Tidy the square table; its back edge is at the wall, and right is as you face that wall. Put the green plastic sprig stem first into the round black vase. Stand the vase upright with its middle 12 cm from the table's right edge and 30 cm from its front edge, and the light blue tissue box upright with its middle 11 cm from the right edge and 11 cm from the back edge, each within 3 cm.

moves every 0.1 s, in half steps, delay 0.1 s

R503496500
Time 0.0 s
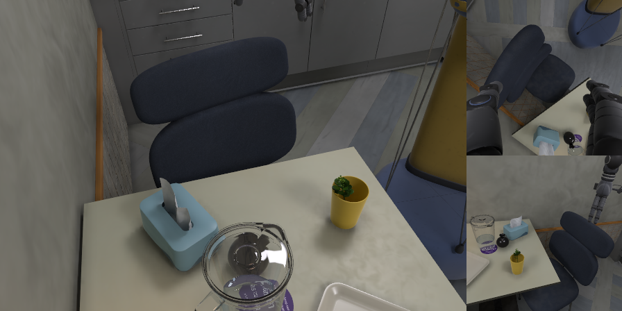C544 R520603487500600500587500450152t500408677i515590678m485590678e525483590

R505496494500498500500e500496497
R508496486499496502500e501486486
R513496472499492502500e495484476
R515496459497488500500e488494469
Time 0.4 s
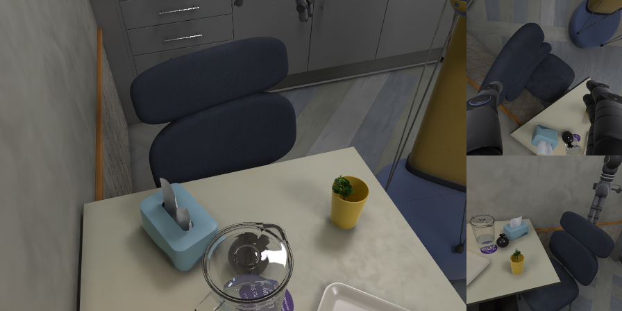C544 R520603485500600500588500452152t500408677i515590678m485590678e525481588

R517496446496484499500e482498460
R520494438496480499500
R523494430494480501500
R523494430494480501500
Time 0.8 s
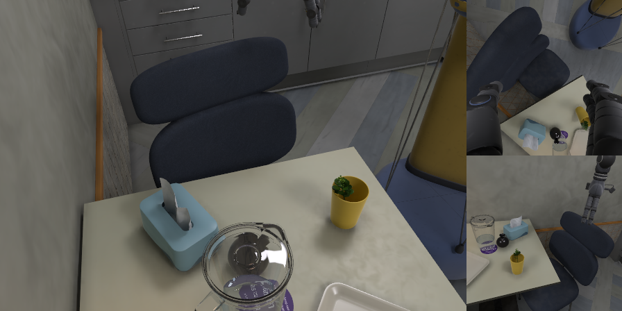C544 R524602473500600498593499464152t500408677i515590678m485590678e522477578

R523494430493478500500
R523494430493478500500
R523494430493480500500
R523494430493480500500
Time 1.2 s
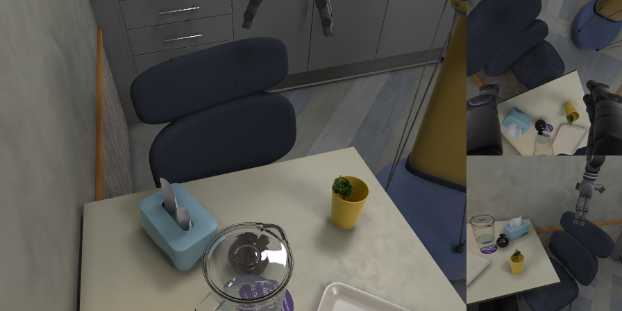C544 R528602458500600495598499479152t500408677i515590678m485590678e520471563

R521494431493478500500
R522494429493478500500
R522494429493480500500
R522494432493480500500
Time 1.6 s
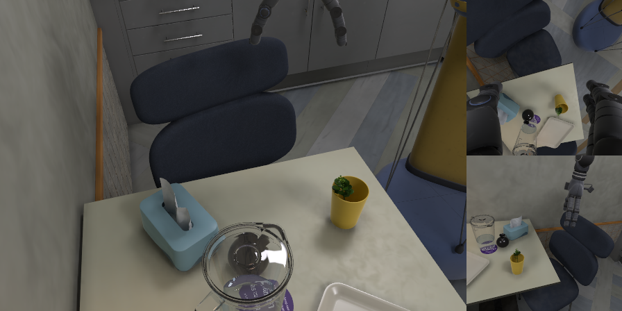C544 R533602442501600492600498495152t500408677i515590678m485590678e519466548

R521492434493478500500
R522492432493478500500
R523494430494480501500
R522496432494480501500
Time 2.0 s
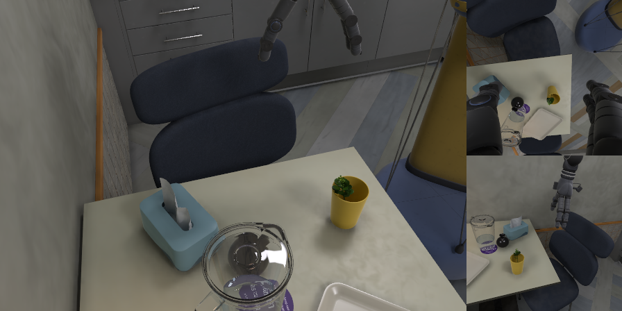C544 R537601427503599488599498510152t500408677i515590678m485590678e520462534

R523494430493478500500
R521494431493478500500
R522494437494482501500
R518494444494484501500e494514461
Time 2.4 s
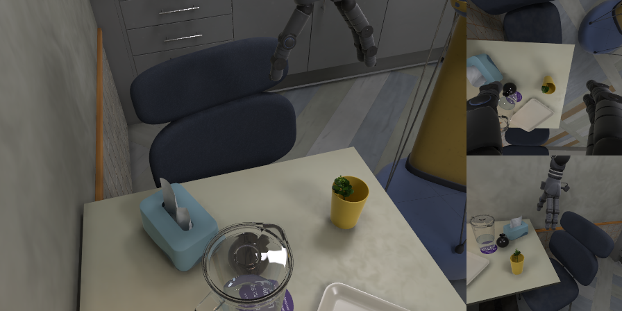C544 R541601412505599486597499526152t500408677i515590678m485590678e522460520

R516494457496486499500e488522476
R510496473496490499500e491518486
R507496483
hold
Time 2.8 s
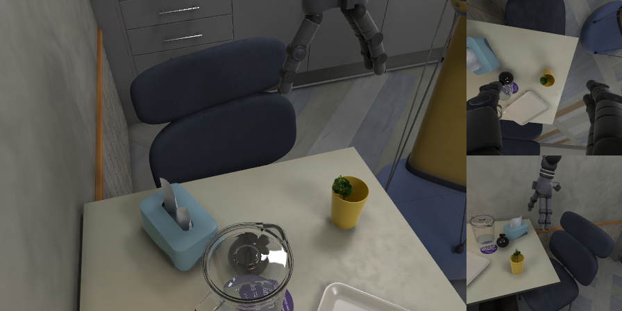C544 R543600404506598484594500534152t500408677i515590678m485590678e522461513

hold
R503498502500500500500
hold
R503502500
R503514500e494524501
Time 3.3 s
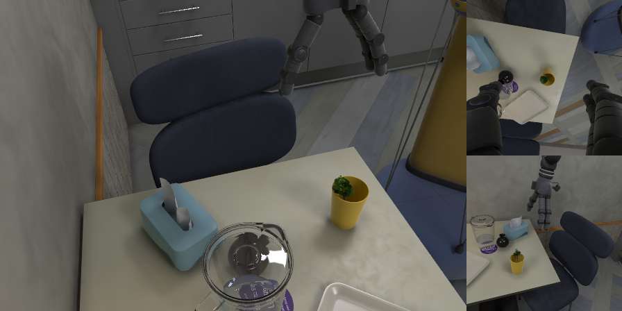C544 R544600403506598484594500534152t500408677i515590678m485590678e522461512

R504528501e496540502
R503544502e496550502
R502550501e495552496
R502550501e495552496
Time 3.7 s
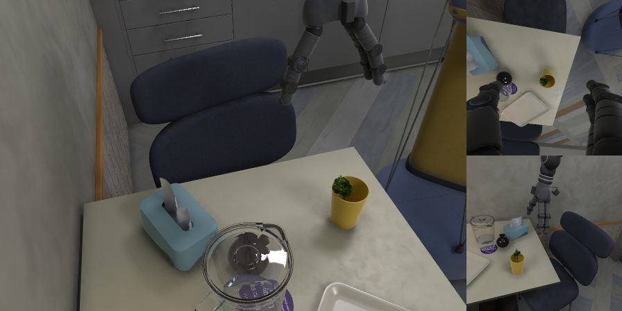C544 R544607403506598483594500534152t500408677i515590678m485590678e521467512

R503544500e496550499
R504540501e496550502
R504538501e496550502
R503538502e496548502
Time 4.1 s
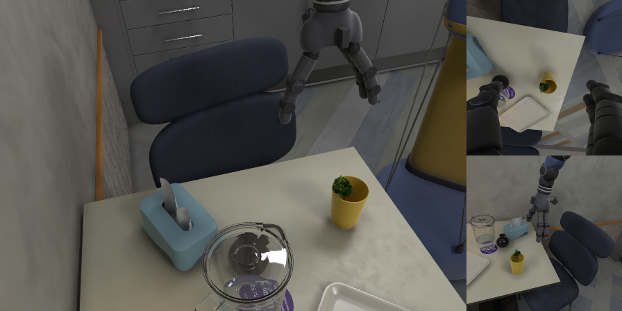C544 R544617403506598484594500534152t500408677i515590678m485590678e521477512

R502534501e498544503
R503524500e501538506
hold
hold
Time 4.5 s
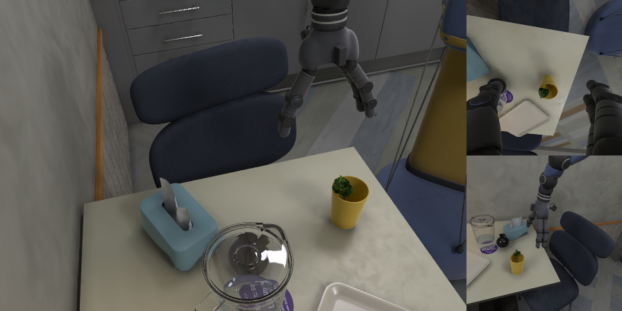C544 R544625403506598483594500534152t500408677i515590678m485590678e521486512

hold
hold
hold
R503500500t500505500i500495500m500495500e490514500
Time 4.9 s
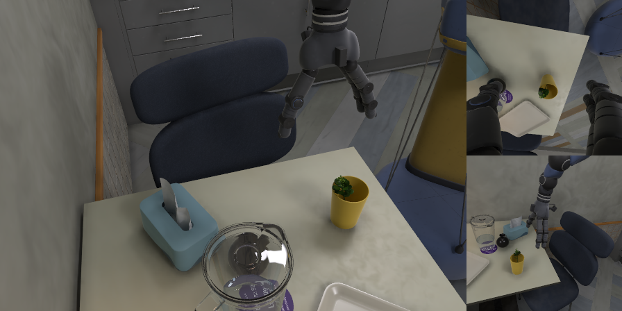C544 R544625403506598483594500534152t500408677i515590678m485590678e522486512

R504500495501500498500t500512500i500488500m500488500e485524494
R504504491504500498500t500511500i500489500m500489500e485526487
R506506485504502498500t500510499i500490499m500490499e489524477
R509508481507502498500t500507499i500490499m500490499e494518468
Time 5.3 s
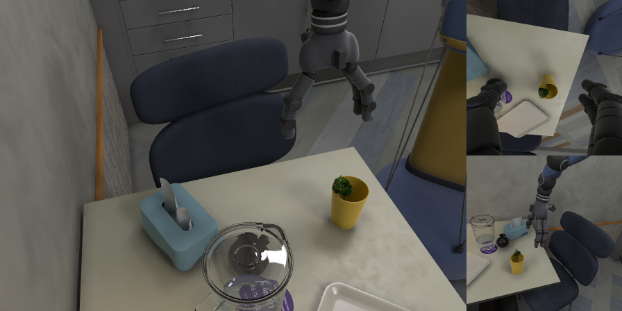C544 R544626402507599485594498534138t500419677i515579679m485579679e520489511

R510506480507502498500t500506500i500489500m500489500
R508510479507502498500t500506500i500488500m500488500
R508510479505502496500t500507500i500488500m500488500
R508508479505502496500t500508500i500488500m500488500
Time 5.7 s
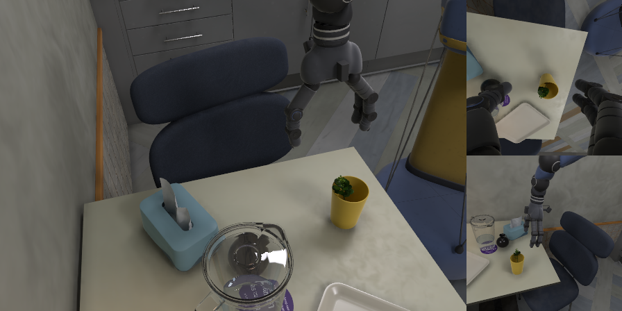C544 R545628398509599489594495533116t500427677i515566678m485566678e520491503

R507508480505502496500t500508500i500488500m500488500
R508508479507502498500t500508500i500488500m500488500
R508508479507502498500t500509500i500488500m500488500
R506508478506502495500t500509500i500489500m500489500e499520464
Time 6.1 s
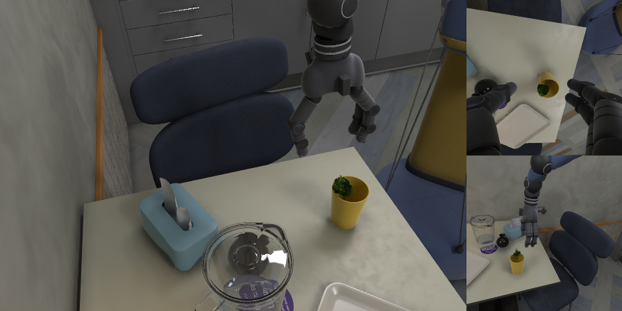C544 R546631393512599494595491531091t500437677i515551678m485551678e522492495

R507510480506502495500t500510500i500495500m500495500e492530467
R505508479505502496500t500510500i500496500m500496500e491532469
R508508479507502498500t500512500e495530466
R508508479507502498500t500502500i500497500m500497500
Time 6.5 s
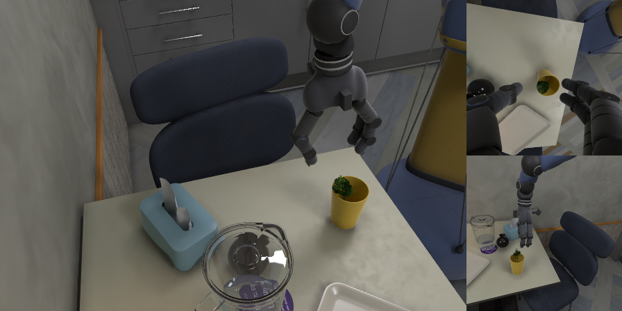C544 R547633388515599498595486529070t500449677i515542678m485542678e521496488

R508508479505502496500t500508499i500492499m500492499
R507506480505502496500t500502500i500499500m500499500
R506506485504502498500t500509499i500496499m500496499
R505504489503502500500t500501500i500504500m500504500
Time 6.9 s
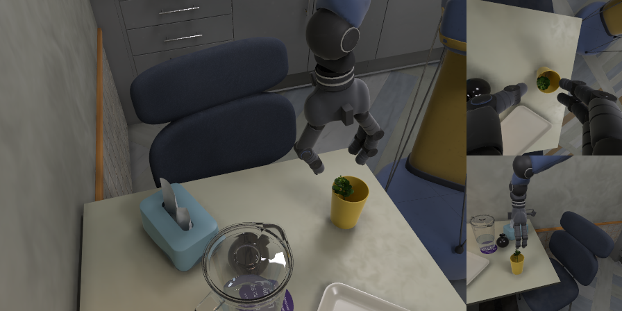C544 R548635384518598503595482527057t500457676i515537678m485537678e522499481

R505500494503500500500
hold
R503498500500500500500
hold
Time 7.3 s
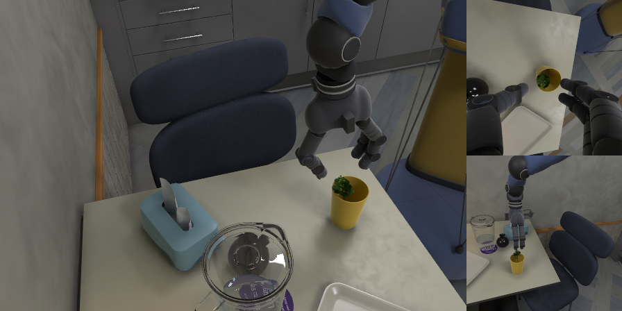C544 R549636382518598505595481526058t500459676i515540678m485540678e524499478

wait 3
R504496501
hold
R504496501
R503496502
hold
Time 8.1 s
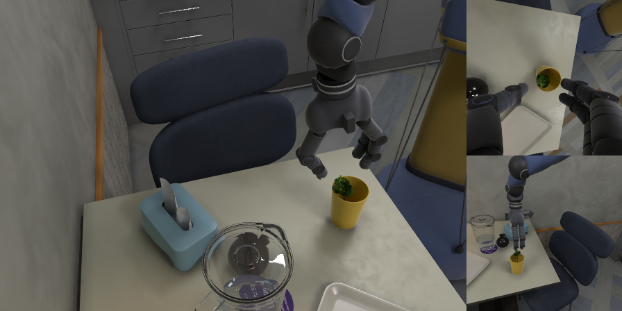C544 R549636382519598505595481526059t500459676i515540678m485540678e523499478

hold
R503498500t500504500i500496500m500496500
R504502501
R504504501t500504500i500496500m500496500
R504506501t500501500i500499500m500499500
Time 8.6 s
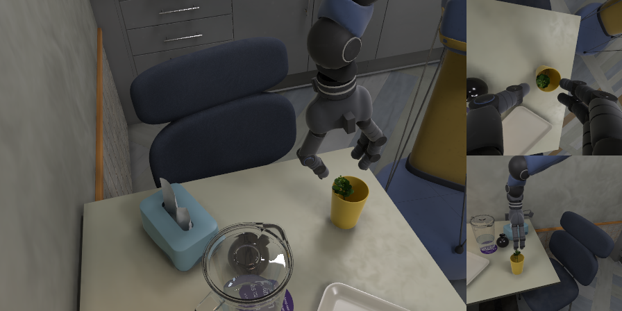C544 R549637382519598505595481526053t500462676i515537678m485537678e523499478

R504508501t500508498i500494499m500494499
R505510504t500503500i500498500m500498500
R505508504t500509498i500493499m500493499
R504508501t500497501i500501501m500501501
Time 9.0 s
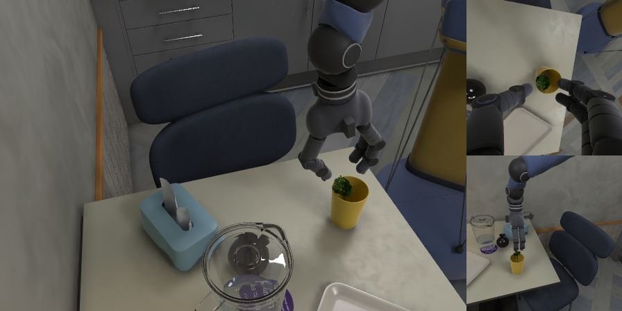C544 R549639383519598505595481526044t500467676i515533677m485533677e523501477

R504508501
R504508501
R504508501i500501500m500501500
R504508501
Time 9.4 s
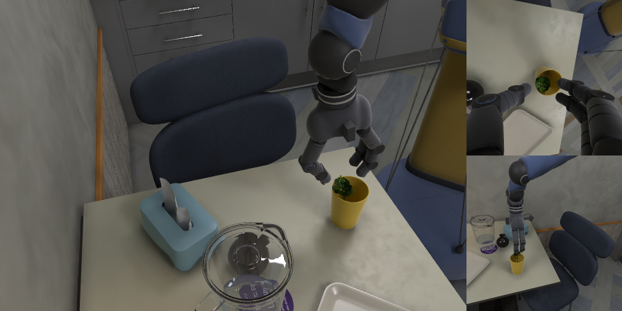C544 R550642383519598505595481526047t500465676i515534678m485534678e523502476

R504508501
R505508504
R505510504
R503510502
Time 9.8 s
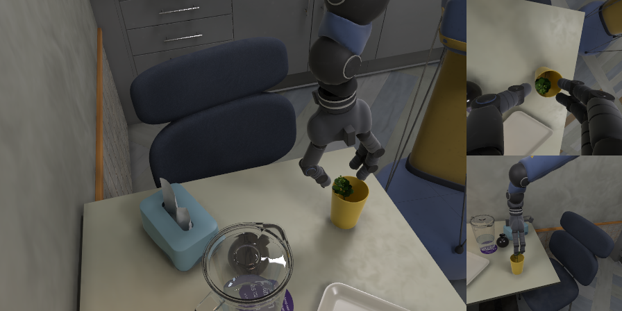C544 R550644383519598505595481526047t500464676i515534678m485534678e522503476

R504508501
R504508501
R504508501
R504508501
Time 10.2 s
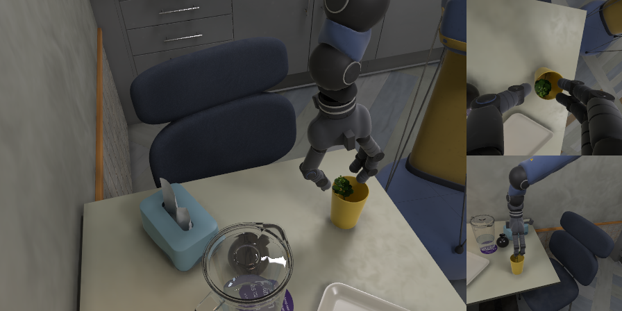C544 R551647383519598505595481526047t500464676i515534678m485534678e522504475

R504508501
R504506501
R503504502
R503502502
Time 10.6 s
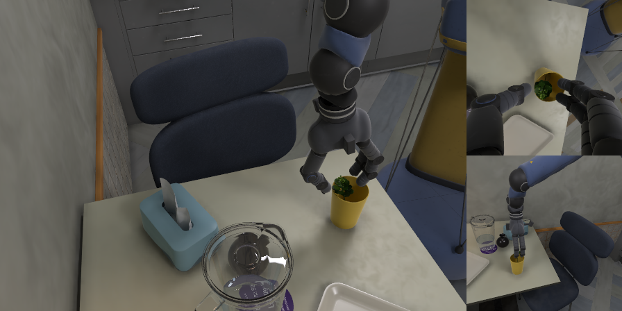C544 R551649383519598505595481526047t500464676i515534678m485534678e522505474

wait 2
Rt500501500i500499500m500499500
Rt500504500i500495500m500495500
hold
Rt500504500i500495500m500495500
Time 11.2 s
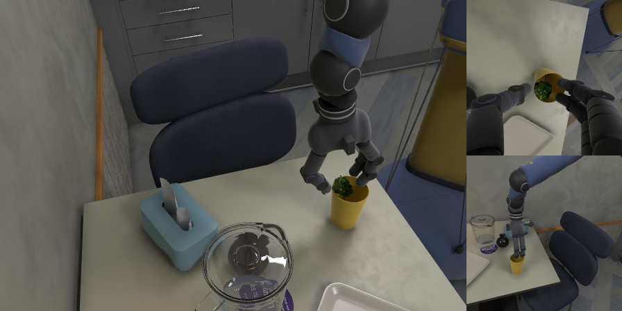C544 R551649383519598505595481526044t500466676i515533678m485533678e522506474

Rt500504500i500495500m500495500
Rt500504500i500495500m500495500
Rt500504500i500495500m500495500
Rt500504500i500495500m500495500
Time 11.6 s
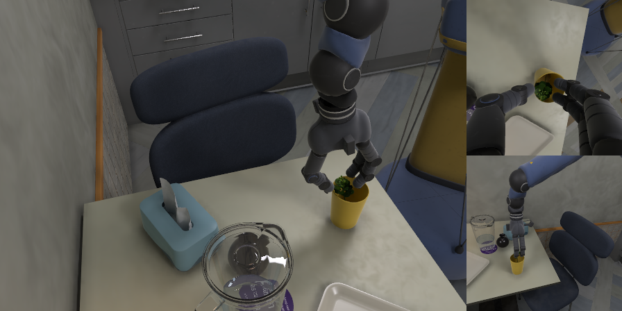C544 R551649383519598505595481526033t500471676i515526678m485526678e522506474

Rt500504500i500495500m500495500
Rt500499500i500495500m500501500
Ri500495500m500501500
Ri500495500
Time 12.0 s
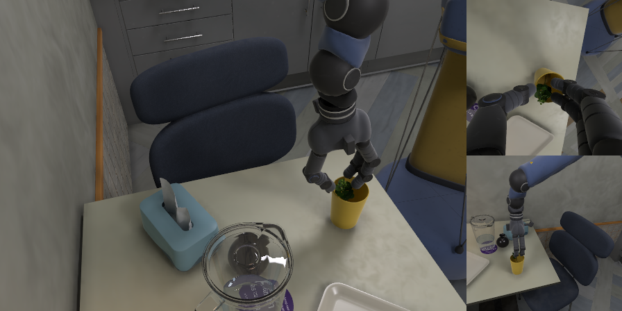C544 R551649383519598505595481526026t500473677i515520678m485524678e522506474

R503498500i500495500
Ri500495500
Ri500495500
Ri500495500
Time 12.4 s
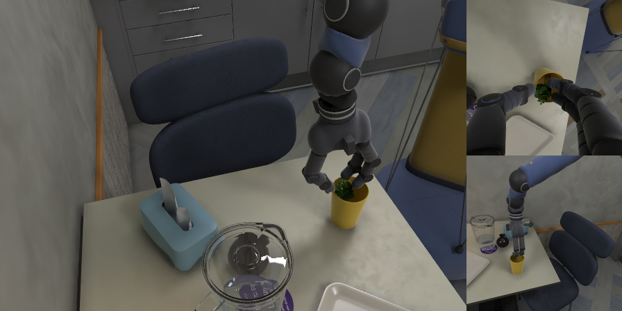C544 R551649383519598505595481526025t500472676i515514678m485525678e522506474

Ri500495500
Ri500495500
Rt500502499i500499499m500497499
Rt500504499i500499499m500496499
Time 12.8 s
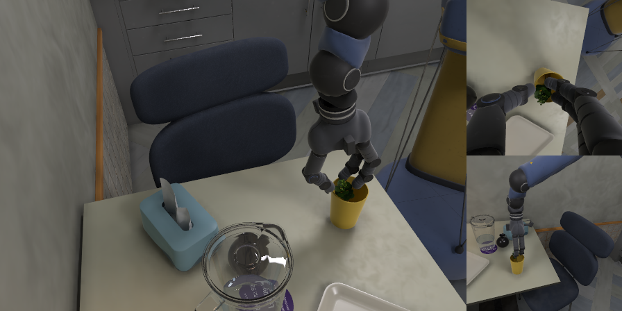C544 R551649383519598505595481526023t500472676i515509678m485525678e522506474

hold
hold
Rt500501500
hold
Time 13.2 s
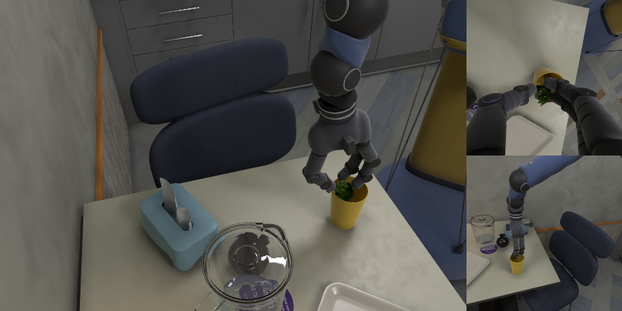C544 R551649383519598505595481526019t500474676i515508677m485523678e522506474

Rt500501500
hold
Rt500502500
hold
Ri500499500m500497500
hold
R502496501t500502499m500496499
R502494501i500499500
R504490501t500503500
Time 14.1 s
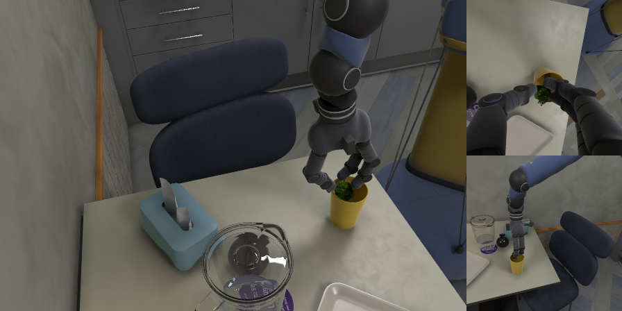C544 R551649383519598505595481526017t500475676i515508677m485522678e522506474

R504486501t500502500
R503484500t500502500i500499500m500498500e496504502
R502482501t500502500i500498500m500498500
R502480501t500503501i500500501m500497501
